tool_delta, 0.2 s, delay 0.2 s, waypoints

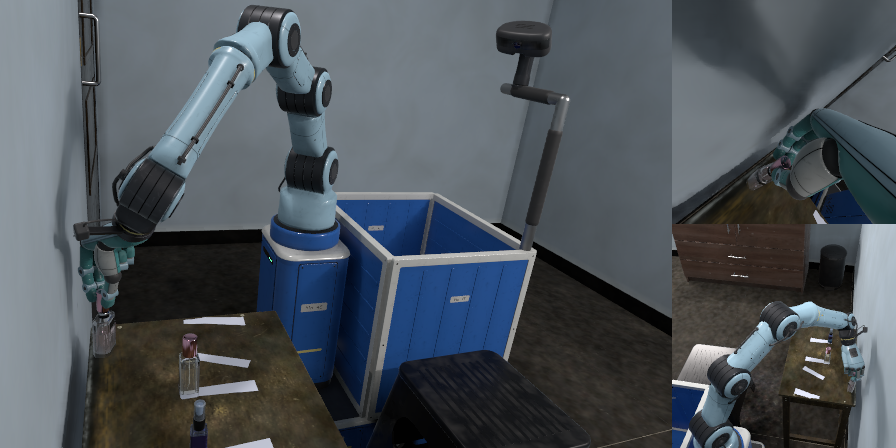R -356 474 821, -3 100 1, -73 -3 68, 11, tips 18 42 147, 28 70 149, 7 71 149, -12 51 67, -26 50 61. Camera 590, 4 34 94, 99 -12 0

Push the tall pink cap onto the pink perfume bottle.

R500500504500500500489t502521492i497489495m499489495r500500499l501499500
